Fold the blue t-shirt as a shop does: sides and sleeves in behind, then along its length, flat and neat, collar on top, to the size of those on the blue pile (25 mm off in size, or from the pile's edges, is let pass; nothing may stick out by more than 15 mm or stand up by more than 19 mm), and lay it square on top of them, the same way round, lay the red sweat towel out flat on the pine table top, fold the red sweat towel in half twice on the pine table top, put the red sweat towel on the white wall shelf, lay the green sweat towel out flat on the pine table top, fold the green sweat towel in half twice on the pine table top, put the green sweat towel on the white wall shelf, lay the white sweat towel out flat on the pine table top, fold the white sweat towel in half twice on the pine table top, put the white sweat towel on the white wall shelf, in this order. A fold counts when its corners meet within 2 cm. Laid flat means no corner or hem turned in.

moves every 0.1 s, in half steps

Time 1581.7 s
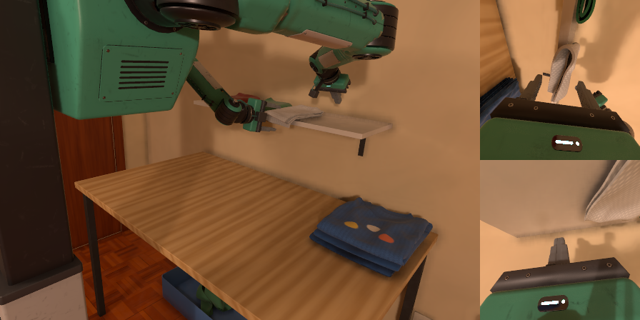C518 R586541549547568556423500564000e560487425 L531556542580518557514402511072e423488545

L474500480
L469500476
L468500473
L471498476
L479498482
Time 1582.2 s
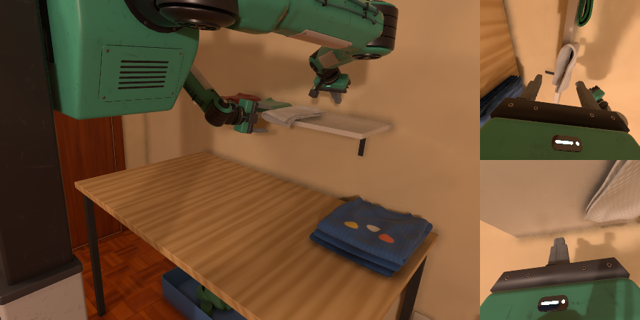C518 R586541549547568556423500564000e560487425 L523556536580518557514402511072e419489546

L489498491
hold
hold
hold
R487496501500500500540
R472492505500500500540
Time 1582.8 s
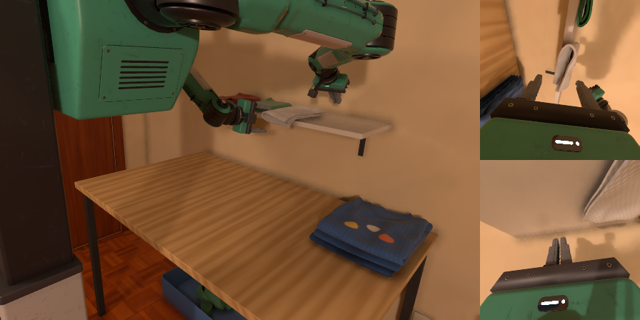C518 R584541550547568556423500564015e559487425 L523556536580518557514402511072e418489546

R457490509499500502540
R447490512499498502535
R444492513
R447494512
R450496511
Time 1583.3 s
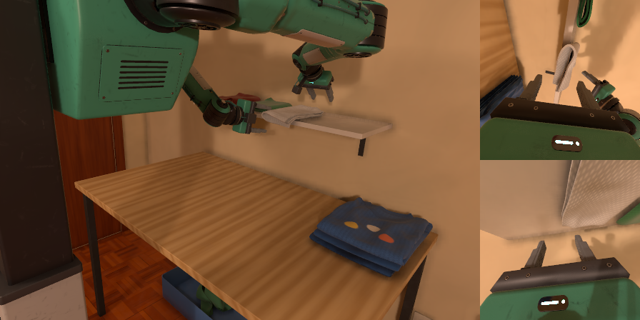C518 R571540554546569556422500563060e556487429 L523556536580518557514402511072e418489546

R452498510499498502500
R456500507
R456502507
R457506508
R460510507500498500500
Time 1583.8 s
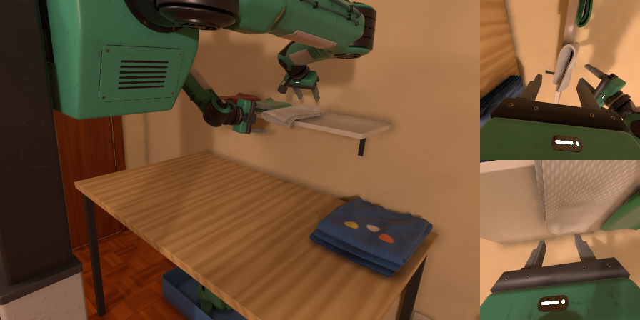C518 R559541557544570556422499562060e552487434 L523556536580518557514402511072e418489546

R460512507
R465514506
R466518507
R467518505
R473516501500498500500
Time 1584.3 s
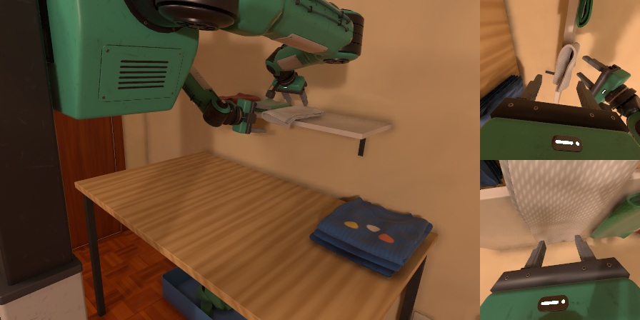C518 R550546559544570557421499562060e548490437 L522556536580518557514402511072e418489546

R483510499e487502514
R492506499 Le510494498
R497500497
R500498496500500500500
hold
hold
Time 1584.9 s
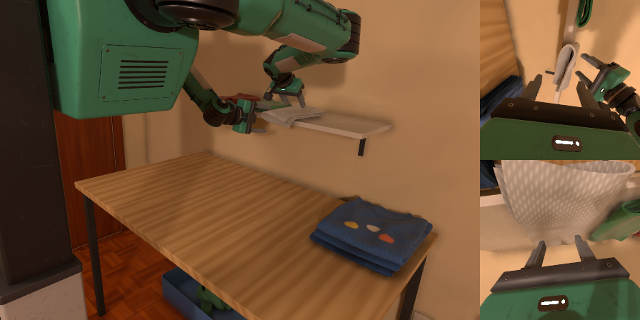C518 R548547559544570557421500561060e547490438 L523556536580518557514402511072e419488546

R500500496
R500506496
R500512496 L500498496
R499514497
R499516497
